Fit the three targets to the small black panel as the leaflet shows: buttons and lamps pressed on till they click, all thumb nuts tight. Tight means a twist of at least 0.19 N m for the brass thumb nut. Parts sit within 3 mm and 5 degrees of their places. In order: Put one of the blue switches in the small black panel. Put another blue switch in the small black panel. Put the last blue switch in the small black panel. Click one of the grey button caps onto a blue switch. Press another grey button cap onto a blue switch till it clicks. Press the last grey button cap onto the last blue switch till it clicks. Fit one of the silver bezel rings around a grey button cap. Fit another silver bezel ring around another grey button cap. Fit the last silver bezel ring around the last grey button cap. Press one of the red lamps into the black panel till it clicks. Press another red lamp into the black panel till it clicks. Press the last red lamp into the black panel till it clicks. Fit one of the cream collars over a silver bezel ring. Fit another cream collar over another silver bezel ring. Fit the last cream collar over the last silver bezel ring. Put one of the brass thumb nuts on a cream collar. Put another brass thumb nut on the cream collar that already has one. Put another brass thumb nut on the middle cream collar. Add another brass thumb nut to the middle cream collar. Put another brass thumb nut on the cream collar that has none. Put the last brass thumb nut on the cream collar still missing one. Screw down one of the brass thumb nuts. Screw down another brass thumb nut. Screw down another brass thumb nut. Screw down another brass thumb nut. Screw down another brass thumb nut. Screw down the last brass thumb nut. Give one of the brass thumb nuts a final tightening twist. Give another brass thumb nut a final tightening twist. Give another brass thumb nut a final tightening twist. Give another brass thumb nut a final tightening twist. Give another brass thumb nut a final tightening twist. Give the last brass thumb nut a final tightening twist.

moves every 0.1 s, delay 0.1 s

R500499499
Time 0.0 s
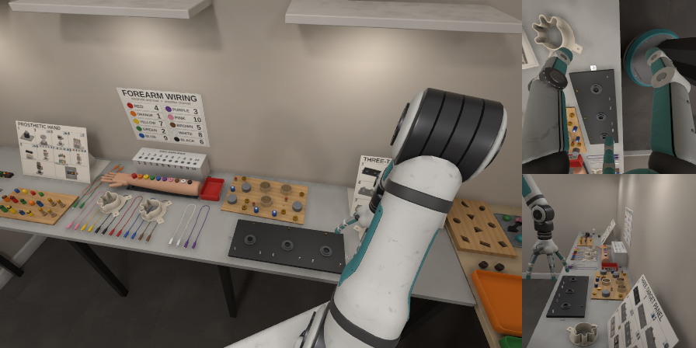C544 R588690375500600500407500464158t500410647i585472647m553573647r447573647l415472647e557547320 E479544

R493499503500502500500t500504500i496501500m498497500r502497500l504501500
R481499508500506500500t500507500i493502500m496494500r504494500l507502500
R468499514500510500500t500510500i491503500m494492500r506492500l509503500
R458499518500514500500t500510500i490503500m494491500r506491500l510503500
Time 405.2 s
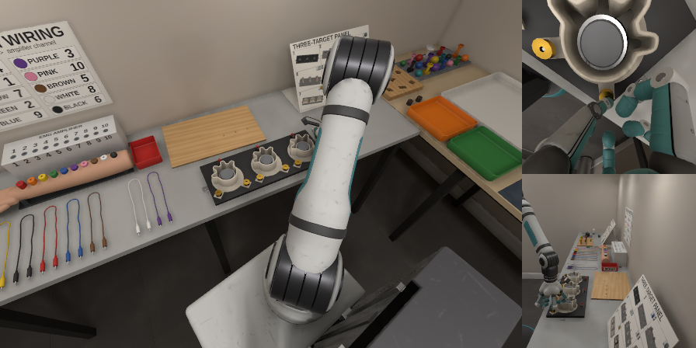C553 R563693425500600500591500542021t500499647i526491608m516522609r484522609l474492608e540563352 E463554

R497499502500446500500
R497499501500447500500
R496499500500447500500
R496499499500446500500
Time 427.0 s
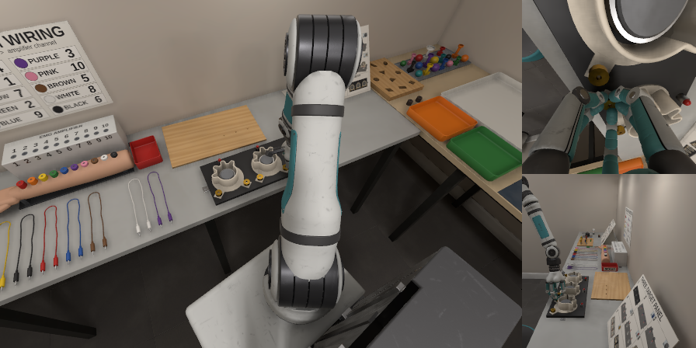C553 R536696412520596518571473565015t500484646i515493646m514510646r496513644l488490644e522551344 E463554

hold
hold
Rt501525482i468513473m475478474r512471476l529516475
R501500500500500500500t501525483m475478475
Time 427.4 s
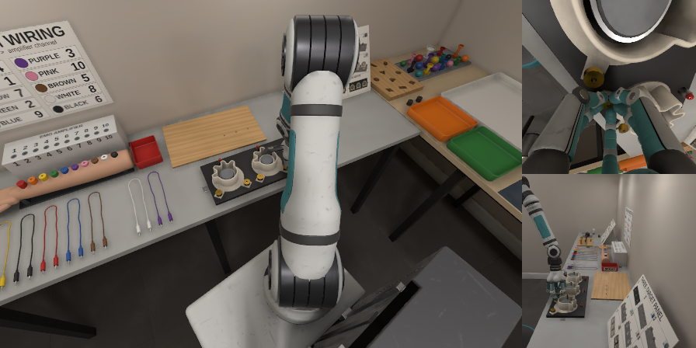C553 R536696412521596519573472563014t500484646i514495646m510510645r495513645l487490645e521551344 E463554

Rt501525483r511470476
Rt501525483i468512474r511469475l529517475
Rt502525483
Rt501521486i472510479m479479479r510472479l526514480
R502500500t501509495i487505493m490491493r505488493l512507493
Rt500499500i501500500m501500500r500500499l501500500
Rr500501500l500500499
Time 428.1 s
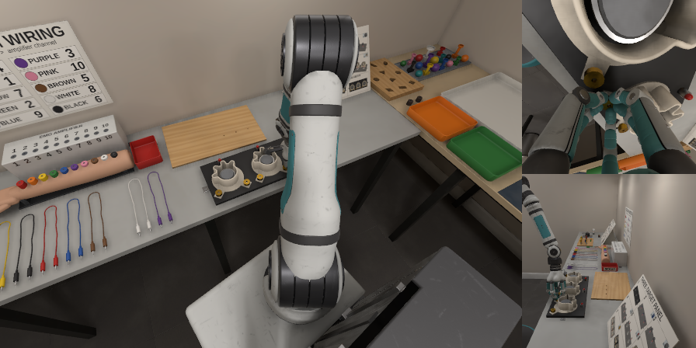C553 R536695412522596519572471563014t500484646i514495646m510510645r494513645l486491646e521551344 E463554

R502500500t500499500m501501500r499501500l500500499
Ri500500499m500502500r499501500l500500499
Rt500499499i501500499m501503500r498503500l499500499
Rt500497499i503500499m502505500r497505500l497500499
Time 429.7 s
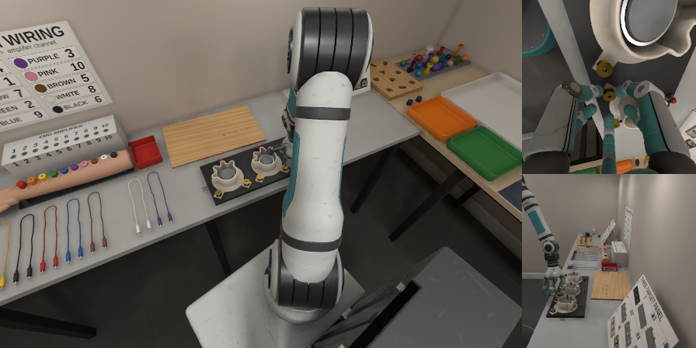C553 R535689411514597519559476577043t500471646i527491646m518526647r483523646l473491646e523546338 E463554

R499493498499498500500t500504500i497501500m498496499r502497500l503502500
R497487497498494500500i496501500m497496500r503496500l504502500
R496488497497484500500t500504500
R496494497496475500500t500503500i497501500m498496500l503501500
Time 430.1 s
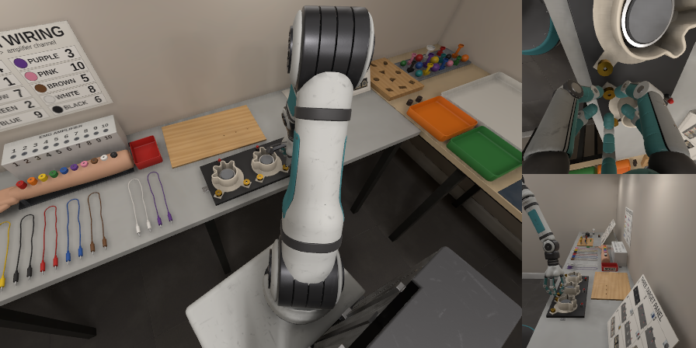C553 R534686410513597518554478581036t500474646i525492646m516522646r485520647l475492646e522545336 E463554

R497498497495469500500t500504499i495502498m497496498r503495498l505501498
R498498497495466501500t500499500i501500500m500499500r500500501l499500500
R498499498495465501500t500501499i498501499m498498499r502498499l502501499
R497499498496465501500t500507497i490503496m493491495r507491495l510503496
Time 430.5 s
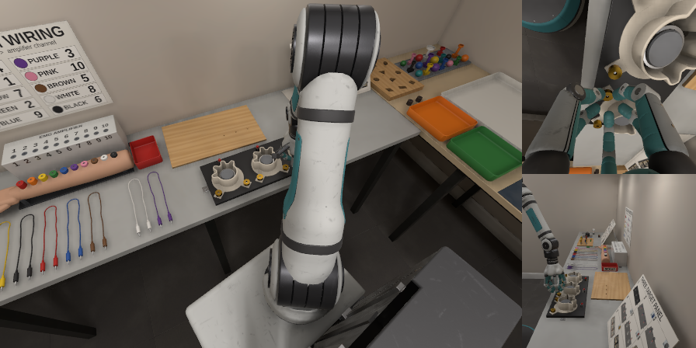C553 R532685409505599515511484598030t500476646i522493645m514519646r487518646l478493645e524545335 E463554

R496499497497466502500t500515493i481506490m488484490r512484489l519506490
R497499497498466503500t500497502i503499502m502502502r498502502l497499502
R497499497499465503500t500494503i508497504m505507504r494508504l492497504
R497500497500465503500r493510506l489497506
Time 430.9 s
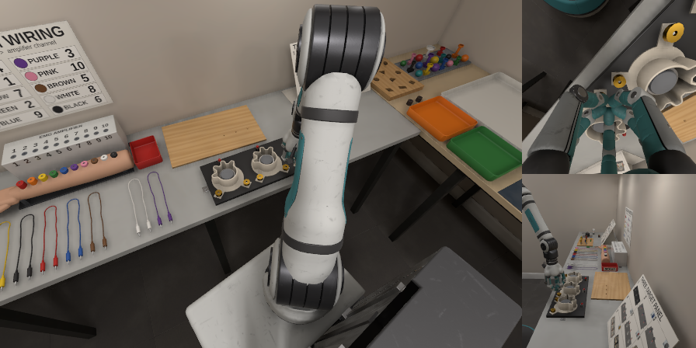C553 R531685408495599511462488592015t500482644i514495643m509512643r492511643l486495643e526545336 E463554

R497500497501465503500m503504502
R497500497501465503500
R497499498502465503500
R497500498503466504500
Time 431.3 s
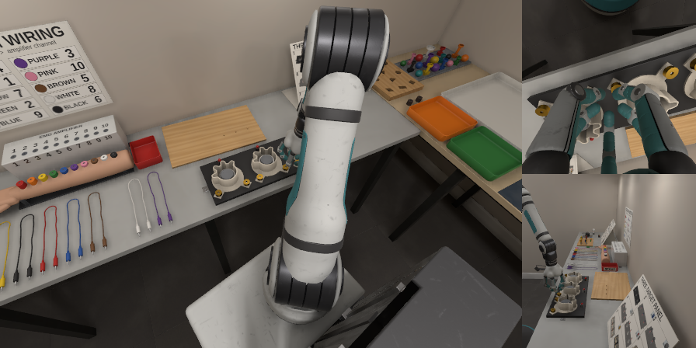C553 R529685407486599507422484560030t500477646i522493646m513518646r487518647l478493647e528546337 E463554

R497500497504468505500
R498501497504472504500
R498504498503480503500
R498509498502489502500
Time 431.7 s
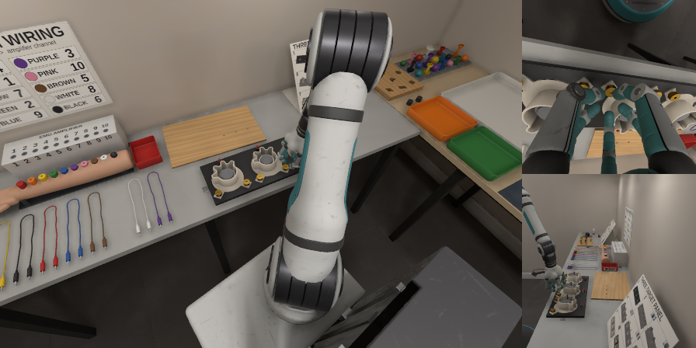C553 R527687406477597504404476518030t500477646i522493646m514519646r487518647l478493647e529548339 E463554

R499508498501495501500
hold
hold
R497507500500498500500
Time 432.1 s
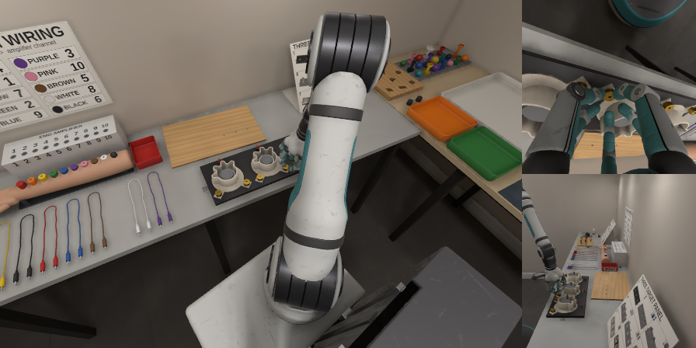C553 R527689406476597503404475513030t500477646i522493646m514519646r487518647l478493647e530549341 E463554

R495515500500496500500
R495516500500495500500
R497511500500494500500
R498506499
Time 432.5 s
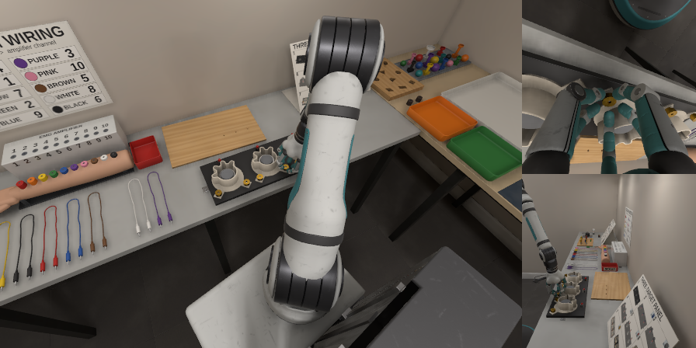C553 R525694406475597501403475507030t500477646i522493646m514519646r487518647l478493647e530553345 E463554

R499503499t500501500i499500500m499499500r501498500l502501500
R499501499t500504500i496501500m497496500r503495500l505502500
R498500500t500508500i493503500m495493500r505493500l508503500
Rt500510500i490504500m494492500r503495500l505502500
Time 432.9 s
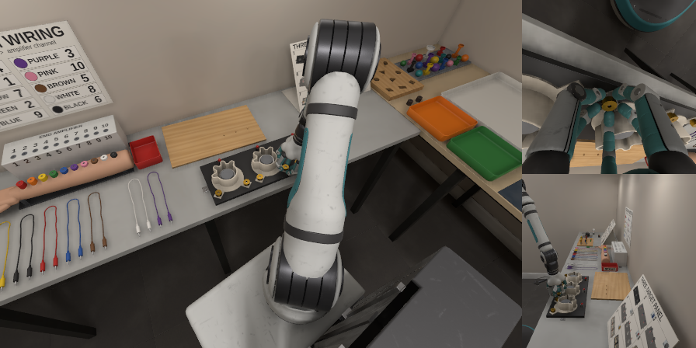C553 R525696407475597501403475505025t500479646i520493646m512517647r488516647l481494647e530554346 E463554

R500499499t500502500i496502500m499500500r501500499l501500499
Rt500509494i487504492m491489491r509488491l515505491
Rt500518487i475508481m483477480r518476480l528509480
Rt500520487i473508479m483476479r519475479l530509479
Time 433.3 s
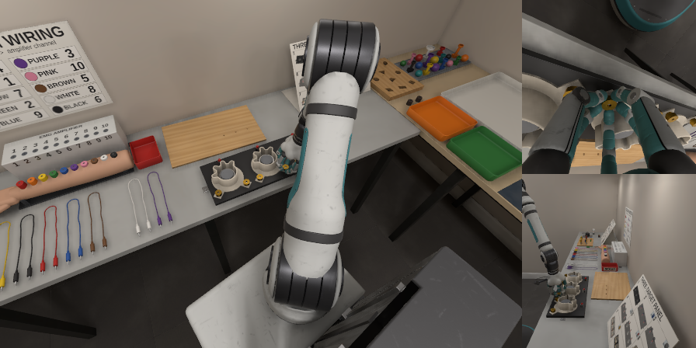C553 R524696407476597501403475505019t500483646i517495647m510515647r490514647l483495647e529554346 E463554

Rt500518489i476507483m484479483r516478482l526508482
Rt500521486i472508478m481476478r519475477l531508477
Rt500524484i469508475m480474475r521472474l534508474
Rt500525482i468509473m479473473r522471472l535509472
Rt500525483i468509474
Rm479473474l535508473
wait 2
R500498499501507501500
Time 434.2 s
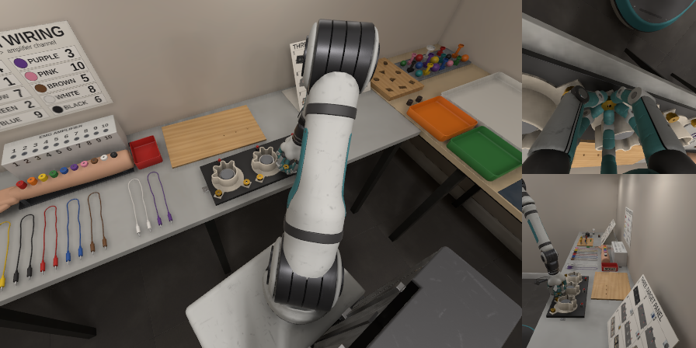C553 R524696407476597501403476505018t500483646i516496646m510513645r490513646l484496646e529554346 E463554

R500498499501514501500
R500499498500518501500i467508474m478474474r521472473l535506473
R500499498500519501500
R500499498500518501500i467510473m475476474r519471473
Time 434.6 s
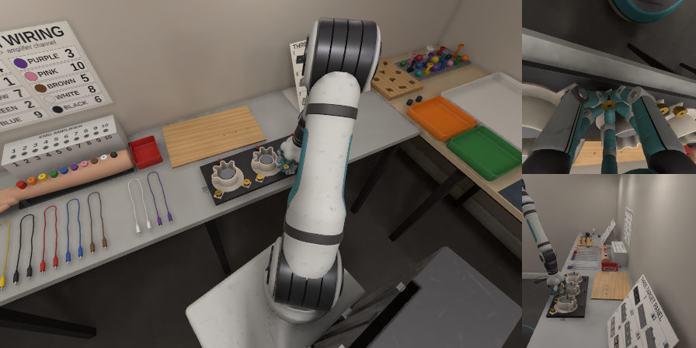C553 R524696407476597507407475528017t500483646i516493646m512512645r493514646l484495646e529552344 E463554

R500499498500518501500
R500499498501519501500i468512473m474477474r517470474l531512475
R499501498501519501500t500523484m479476476r515473476l530516474
R499501498500518500500
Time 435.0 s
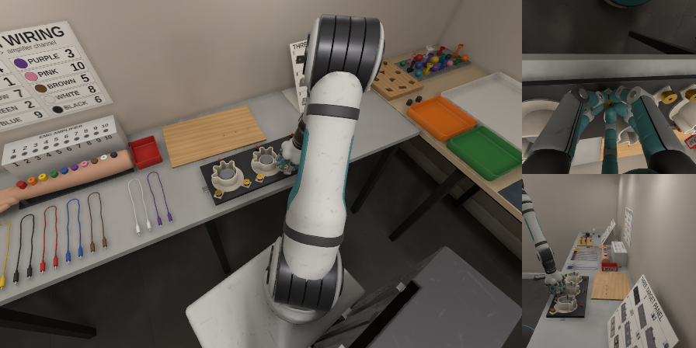C553 R524696407477596514417473549013t500484645i516494646m511510644r495512644l487492645e529550342 E463554

R499501499499518500500
R498501499500519500500i469511474r515472474l531513473
R498501499500518500500
R498501499500511499500i469513474m477477475r514471473l532511473
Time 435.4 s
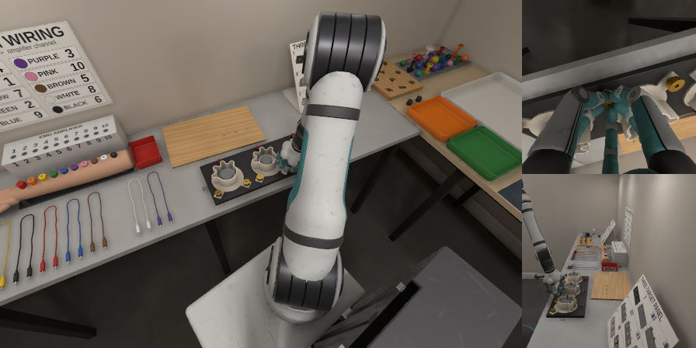C553 R524695406480596520433472569014t500484645i515492645m512509644r497513645l486494645e528549341 E463554

hold
Ri471514476r513470473l533508473
hold
R500499500500500500500t500522485i472515476m476478475r513469472l534507472
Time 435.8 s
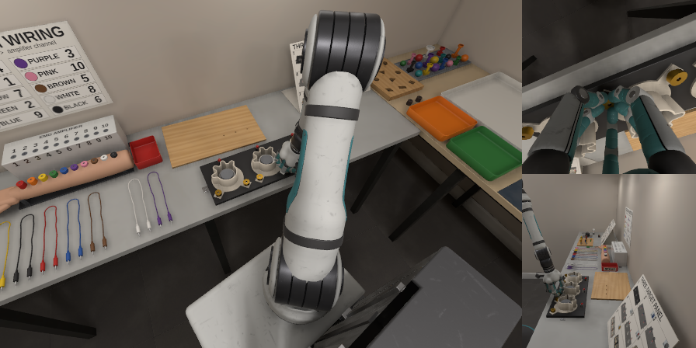C553 R524695406482596521438472573014t500484645i514492645m512509644r497514645l486495646e528549341 E463554

hold
hold
Ri472516476m475478475r512468472l534506472
R500499499500500500500
hold
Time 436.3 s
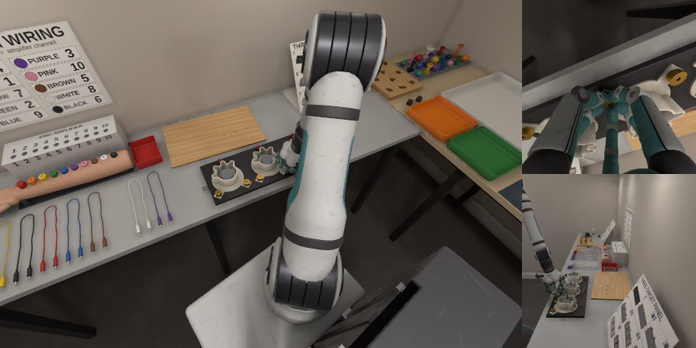C553 R525695406481596521438471573014t500484645i514492645m512509644r497514645l486494646e528549340 E463554

Rm474479474r512467471l534506472
hold
R500499499500500500500
Rt500521486i473516477m473479474l534505472
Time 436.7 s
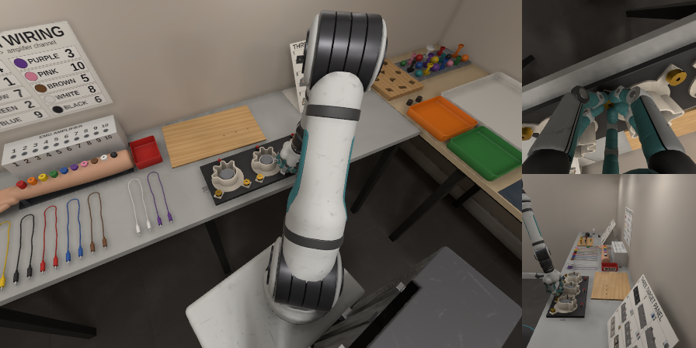C553 R525695406480596521437471572014t500484645i514493645m512509644r497514645l486494645e528549340 E463554

hold
Ri473516477r511466470
hold
Rt500512493i483509489m485486487r508479485l520504487
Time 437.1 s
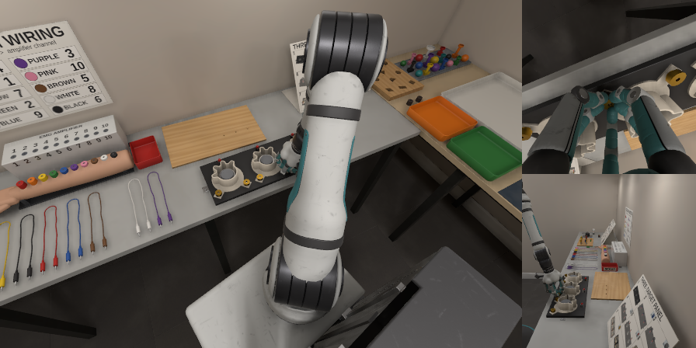C553 R525695406480596521437470572014t500484645i515494645m512510645r497514645l487492645e528549340 E463554

Rt500501499i498500499m499498499r501498499l502501499
Rt500499500i500499500m501500500r500501500l499501500
Ri500499500m501501500
Rt500499500i500500499m501501500r499501500l499500500
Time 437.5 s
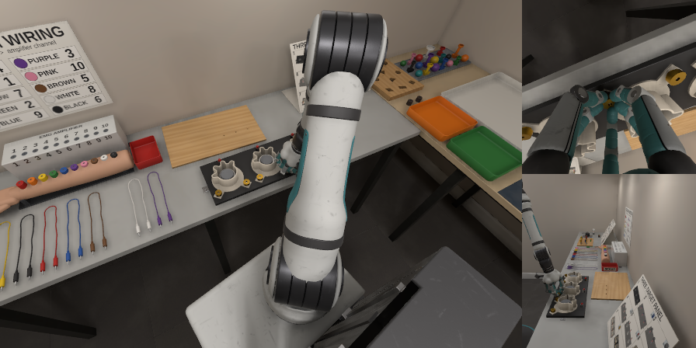C553 R525695406480596521437471572016t500482645i517492646m512510645r497514645l485492646e528549340 E463554

Ri500500499m501502500r499502500
Rt500498499i502500499m503503500r498503500l498499499
Rt500498499m503503500
Rm503503500l498499499
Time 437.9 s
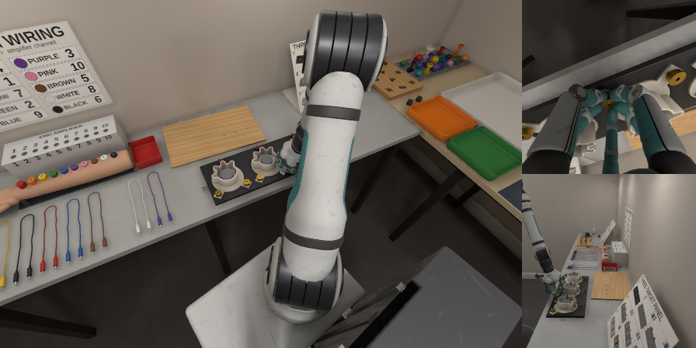C553 R525695406480596521437471572021t500481644i518492645m514512644r495516645l483492645e528549340 E463554

Rt500500501m501501500l499500500
R500498499500498499500t500497501i503499501m501504501r496504501l495499501
R501496499499495497500t500493501i507498501m503509502r491507501l491499501
R502490499498490497500t500492501i508499501m502509502r490506501l491499501
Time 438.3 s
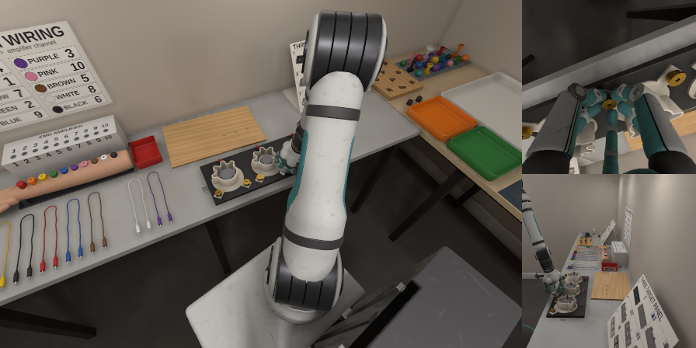C553 R525695406481596520434473570028t500477645i521492646m516515645r492520646l479491646e528548340 E463554

R503483498498486498500t500494501m502510502r492504501
R504482498499487498500r495502501
R503490498499493499500m500503501
Rm500500501
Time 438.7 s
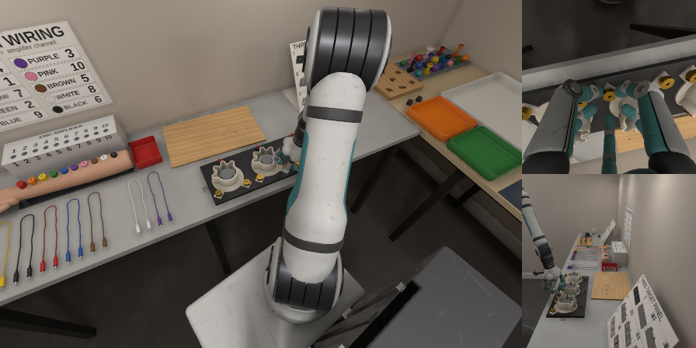C553 R526689405481597515423476559042t500472646i527491646m517524647r484523647l473490646e528546337 E463554

Rm500499500
R500499499
R497496498500502500500t500502500i498501500m498497499r502497500l502501500
R492490495500505500500t500504501i496501501m497495500r503496500l503502501
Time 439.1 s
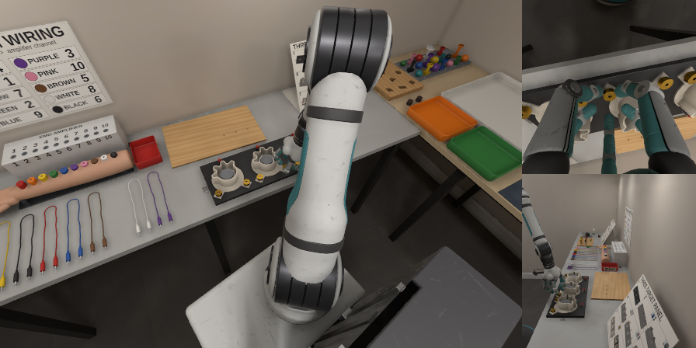C553 R526689405481597515424476560041t500472646i527491646m517523647r484523647l473490646e528546336 E463554

R486488492499511499500t500504500m497496500r503495500
R480491489499520499500t500502500i498501500m499499500r501499500l502501500
R476496488499527499500t500507497i491503496m494492496r506491496l510503496
R476498488499527499500t500502500i498501500m499499500r500499500l502501500
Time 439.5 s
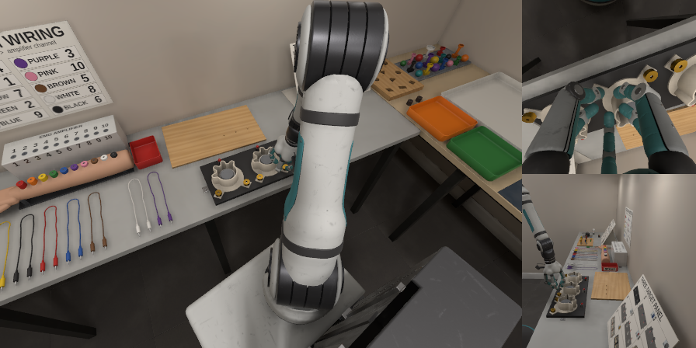C553 R517685401488598518447478582027t500478645i520493645m513517645r488517645l479493645e522542331 E463554

R478499489499525499500t500505498i492503497m495493497r505493497l508503497
R480499490500524500500t500498502i502499502m502502502r498503502l498499502
R482500491500523500500t500498501i502499501
R483499491501521500500
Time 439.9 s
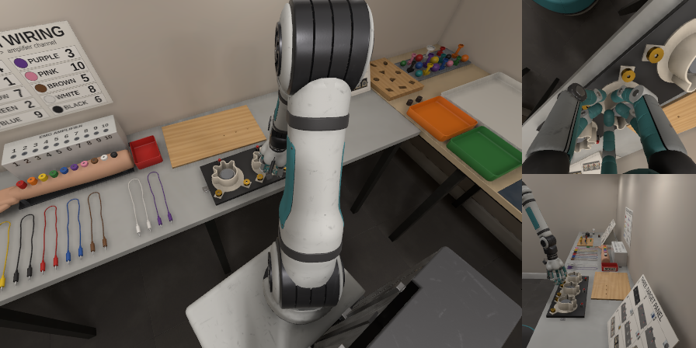C553 R508685397496598521477479595028t500477647i520493646m513517646r487517646l480493647e517540327 E463554

R483500491501521500500
R483500491501520501500l499500500
R484501492502519501500
R486503493502517501500
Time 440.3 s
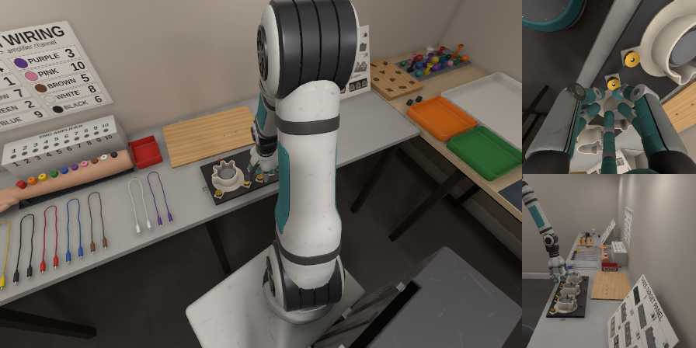C553 R502686394501597523502477597030t500477647i521493647m514518647r487518647l479493647e512539325 E463554

R490508494501512501500
R494509496500506500500
R498505498500502500500
hold
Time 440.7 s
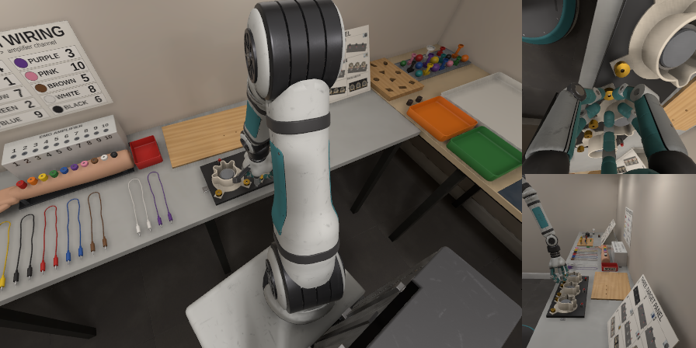C553 R499689392504597524513476596030t500477647i521493647m514518647r487518647l478493647e509540327 E463554

R501499499
hold
R501503500500499500500
R502511502500497500500
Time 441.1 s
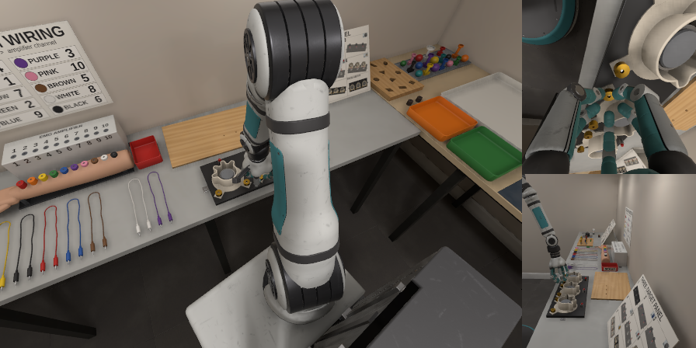C553 R499689393503597524512476596030t500477647i521493647m514518647r487518647l478493647e509541328 E463554

R503516504500496500500
R502514503500494500500
R501509502500495500500
R501505501500497500500
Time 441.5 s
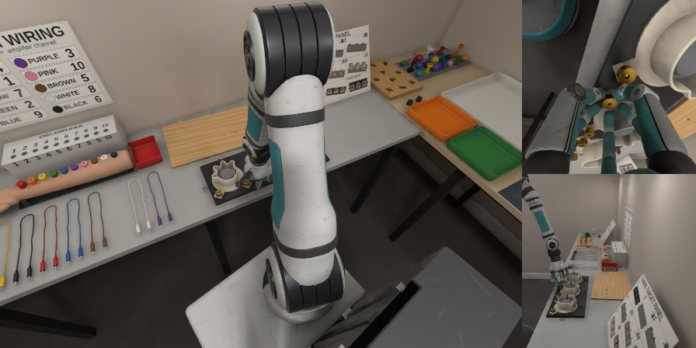C553 R499695394502597524505476597030t500477647i521493647m514518647r487518647l478493647e509544333 E463554

R501503500t500503500i497501500m498497500r502497500l503501500
R501500501t500507500i494502500m496495500r504494500l507502500
Rt500510500i491503500m494492500r506491500l510503500
Rt500505500i495502500m496495500r504495500l505502500
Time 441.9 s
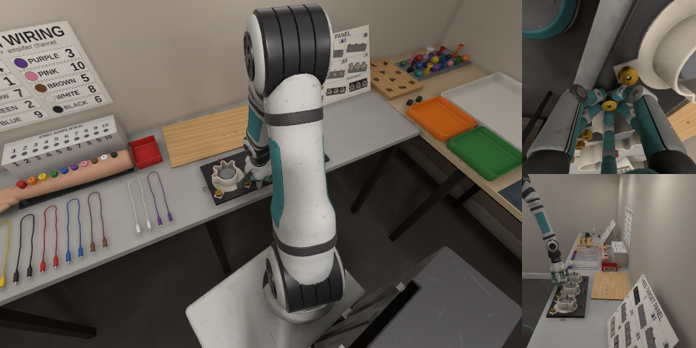C553 R499696394501597524504476597022t500481648i517494648m512515648r489515649l483494648e509545334 E463554

Rt500505498i495502498m496495497r504494497l506502497
R501501500t500515491i481506487m487482486r513482486l519507487
Rt500524484i470510476m480473474r520472474l531510476
Rt500527481i466511471m477469469r522469469l535512471
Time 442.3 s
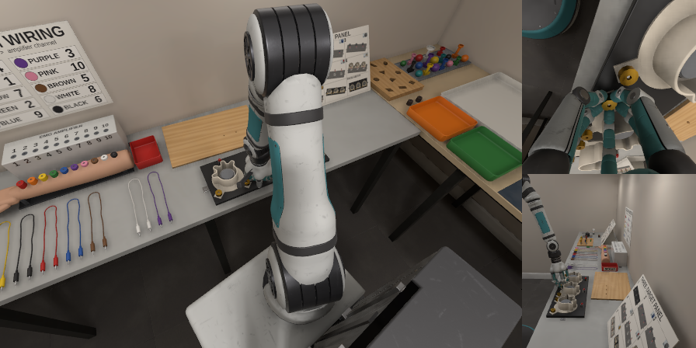C553 R499696394501597524504476597019t500483647i516495646m511515647r491514648l485495646e509545334 E463554

R501499500
R501498500501504501500l533511473
R500498500501511500500m479468470
R500498500502516500500
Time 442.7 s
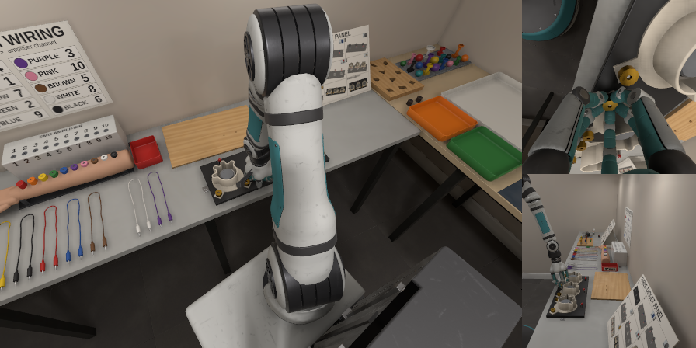C553 R499696394504597523514476596018t500484646i516495646m510515647r492515647l486495646e508545334 E463554

R500498500502518500500
R500498500501519500500m479468470r519468470
R500498501501519500500
R500498500502518499500t500523484i470514476m479471472r515467472l532506476
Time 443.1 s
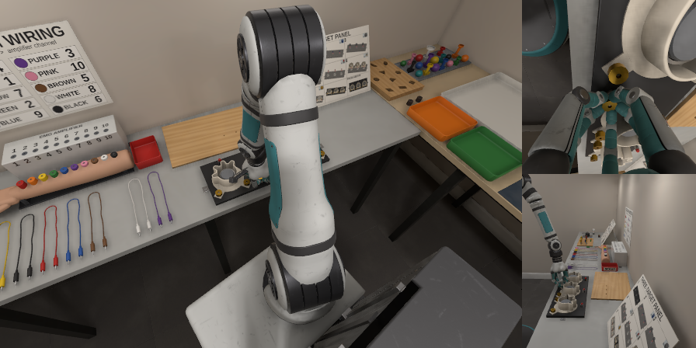C553 R499696394509597523537475590018t500484646i514492645m512512647r494516647l484498646e506545335 E463554

R501498500502518499500i471516476m477472472r514466471l533504474
R501498500501518499500i473517477m476474473r512465472l534502475
R501498500501518499500t500518489i479518483m479480480r508469479l528499482
R500498500501519499500t500521487i476520480m476478477r508466475l532499478
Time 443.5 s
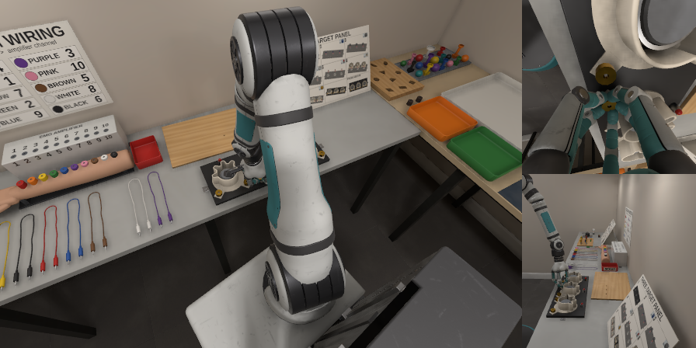C553 R499696394516597521559474577018t500484646i513490645m514510646r496517646l484500646e504546335 E463554

R500498500501519499500t500524484i474522476m473476473r509463471l535498474
R500499501501516500500t500525483i473524475m471476471r509461470l536497473
R500499501i473525474m469477471r509462470l535496473
Rt501526482i473527474m467479471r510467474l535495474
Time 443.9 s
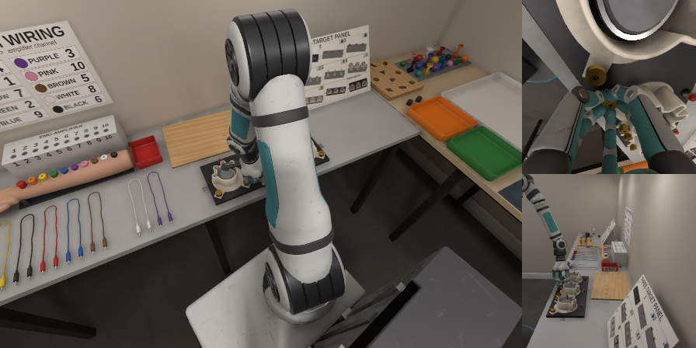C553 R499696395521596517573473563014t500484646i513489645m514509646r493509643l485499646e503547336 E463554

R501501500501501500500i469517474m475475473r519476476l534507472
Rm481476477l535509471
Ri470515474m482475477r522477475l536510470
R501500500
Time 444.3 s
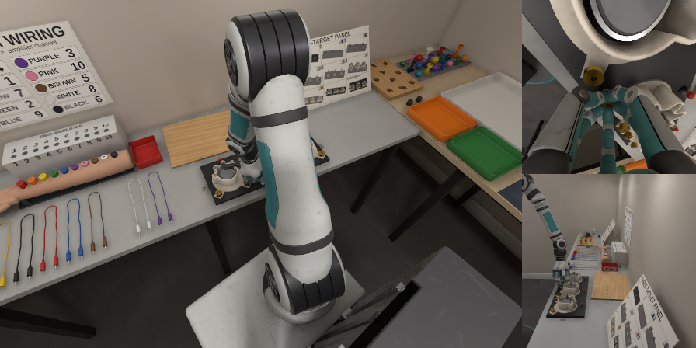C553 R499695395521596518573472562012t500484646i513489645m511509645r492509644l486503644e503547336 E463554

Ri469515473m482474476r521476473l532500476
R501500501500499500500
hold
Rt500517490i478511484m488482486r515483484l522502486
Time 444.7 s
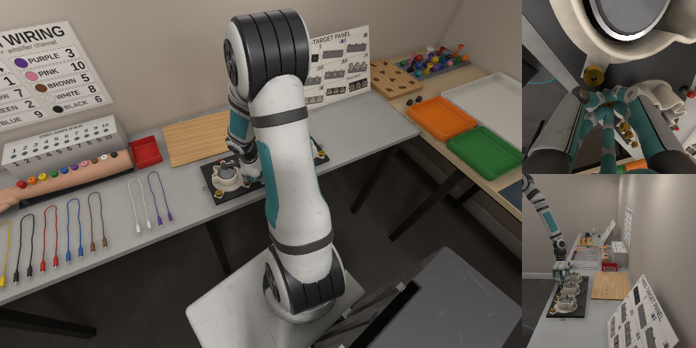C553 R499695395522596518573472562013t500484646i513489645m511509645r492509645l486503644e502547336 E463554

Rt500504498i494503497m497495497r504496497l506500497
Rt500499500i501500500m500501500r501500500l499500500
Rm501501500r501501500l498500500
Rt500500499i501500500l497499500
Rt500500499i501501499m501502500r502502500l496499500
Rt500497499i503500499m503504500r501504500l494499500
Ri504500499m504505501r500505500l494499500
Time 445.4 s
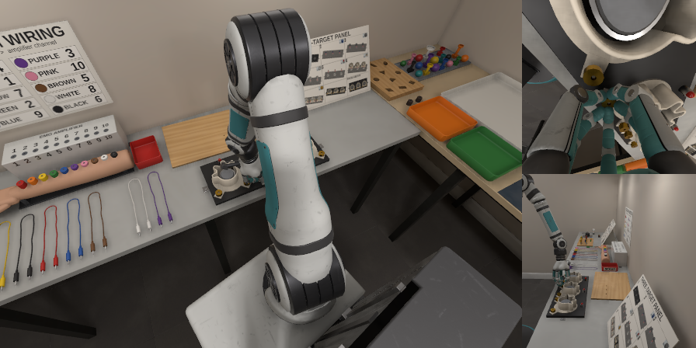C553 R499695395522596518573472562015t500481646i515488646m512510644r492509645l482502644e502547336 E463554

Ri504500500r500506500
Ri502500500m501502500l498499500
R501499499500498501500t500498501i504500501m503506502r495509501l496497501
R500497497499494502500t500494501i507501501m505512503r492510502l494493502
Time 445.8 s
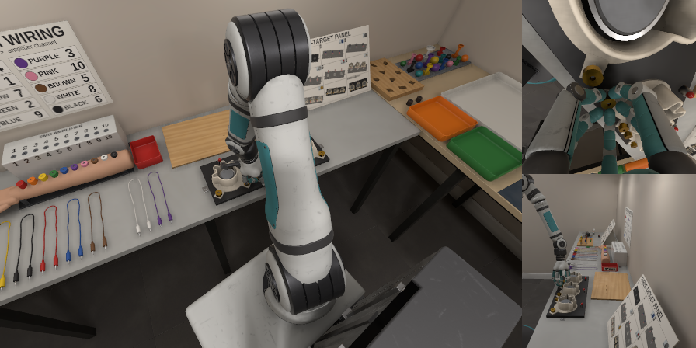C553 R499695395521596518573472562021t500478645i519488645m513512644r492514644l477502644e503547336 E463554

R500492496498490502500t500493501i508502501m506514503r493508502l494492502
R499485496498486502500i506502501m505514503l496493502
R499482496498486501500i504502501m504512502
R500488496499492501500m500502500l499497500
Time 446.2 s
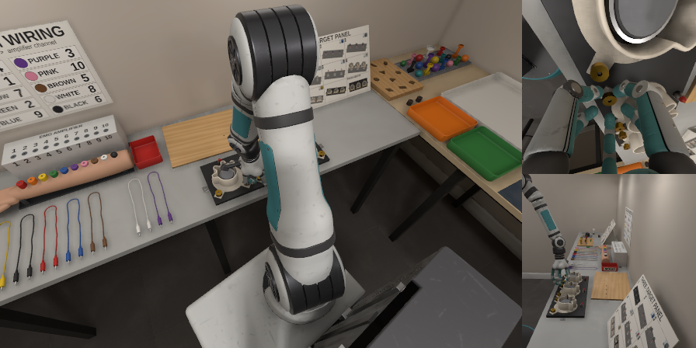C553 R498691393516597519563475574042t500472646i526490646m518526647r485523646l472493646e505543330 E463554

Ri501501500m499497499r499500500l500498500
Rm498495499
Rr498500500l501500500
Rm499498500l501500500
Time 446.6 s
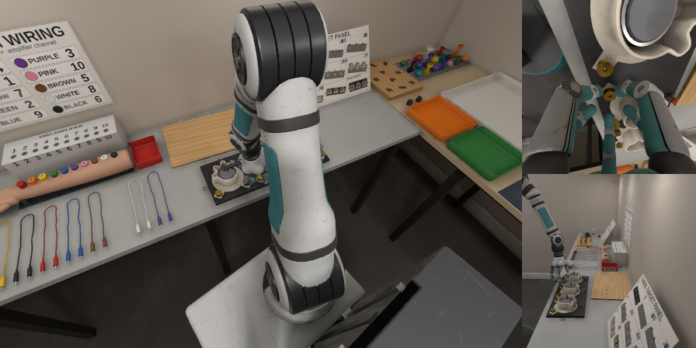C553 R498689393515597519559476577042t500471646i527491646m518525647r484523646l472491646e506542329 E463554

Rr499500500l500500501
R501499500500497500500t500504500i496501500m498497500r502497500l503501500
R501499500500494500500i496502500m497496500l505501500
R501499499500491500500t500504500i496502500m497496500r503497500
R502499498499487500500t500501499i498501499m499498499r501499499l502500499
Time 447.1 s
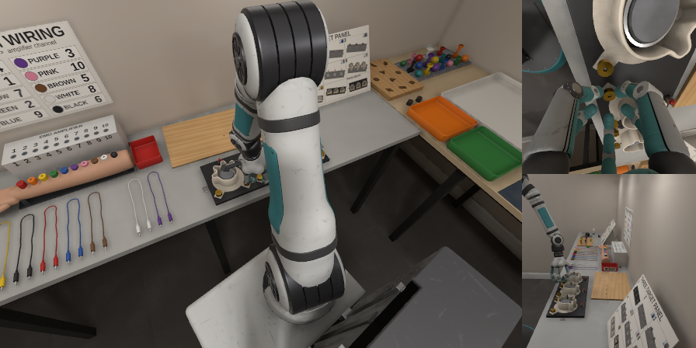C553 R498689393514597520555476580036t500475646i524492647m516522647r485521646l475492647e506542329 E463554

R502499498499486500500t500508497i489504495m493490495r507491495l511504495
R502499499500485500500t500501500i498500500m499498500r501499500l502501500
R502498499500485501500t500503499i494502498m496495498r503495498l506502498
R502498499500485501500t500496502i505498503m503504503r497504503l495498503
